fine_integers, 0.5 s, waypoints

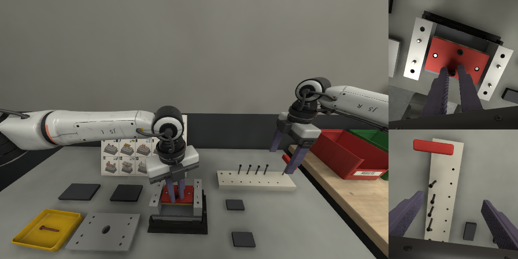R 521 -331 179, 0 0 -100, -100 4 0, 102. L 404 52 138, 0 0 -100, 41 -91 0, 17. Base. Camera 160 -1 527, 86 -1 -51, -1 -100 0
52064,-33144,17867,21775,-22624,33,10208,40437,5204,13803,-30679,-6666,-11,1700,0,0,0

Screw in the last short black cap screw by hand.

52058,-33150,17875,21809,-22603,35,10208,40432,5171,13818,-22989,-21367,-14,1699,6,2,0
